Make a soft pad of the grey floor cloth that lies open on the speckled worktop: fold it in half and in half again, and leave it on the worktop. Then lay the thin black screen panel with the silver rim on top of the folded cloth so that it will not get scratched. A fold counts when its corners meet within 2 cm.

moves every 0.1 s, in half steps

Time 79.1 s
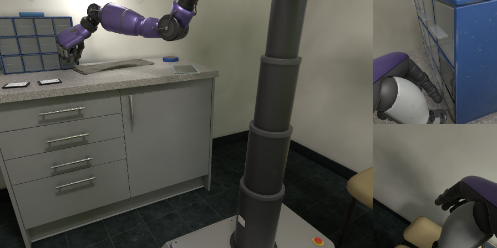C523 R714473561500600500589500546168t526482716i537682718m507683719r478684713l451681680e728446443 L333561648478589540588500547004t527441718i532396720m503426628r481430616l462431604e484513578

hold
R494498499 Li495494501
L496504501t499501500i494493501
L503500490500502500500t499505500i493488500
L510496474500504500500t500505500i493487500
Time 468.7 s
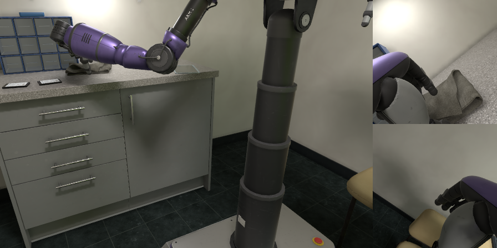C523 R715505560500600500589500546168t526481716i537682718m507683719r478684713l451681680e724488445 L367565624497587549514549414047t526468718i527367720m509424627r483430614l463432603e475543529

L498502491507502499500t500497500i499504500m501499503e523514507
L498502491507500499500t500494500m501499500r500500501l501499500
L499502493507500499500t500495500i500504500m501499501r500500501l501500500
L498502491507500499500t500496500i500504499m501500500e524512492
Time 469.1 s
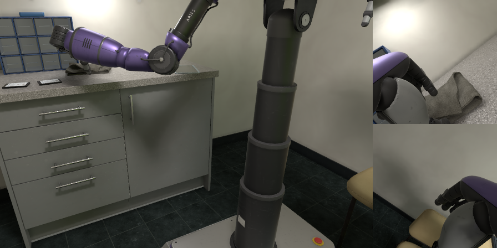C523 R715505560500600500589500546168t526481716i537682718m507683719r478684713l451681680e724488445 L367564622497584555514555417040t527463717i527370720m511424629r483430615l463431604e477545530

L499502493508500501500t500491499i500510499m500500497r500499497l500500497e522510483
L498502491508500501500t500498500i500502500m500500501r499500500l501500500e522510480
L499500493508500501500t501490499i501509499m500500498r500500498l500500498e524510482
L499502493508500501500t500500501i500502500m500500503r500500502l500500502e521508481
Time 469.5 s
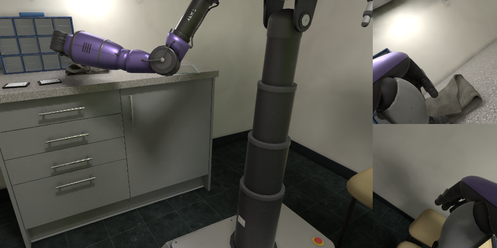C523 R715505560500600500589500546168t526481716i537682718m507683719r478684713l451681680e724488445 L367564621496580559513559421032t527458717i527375719m511424628r483430614l463432603e478545526

L497502492508500501500t500494499i500505499m500499500r500499500l501500500
L497502492508500501500t501486498i501513498m500499496r500499496l501499497e524512492
L498502494508500501500t500497500i499502500m500499501r500500501l500500501e524512494
L499504493507500499500i498500501m500500503
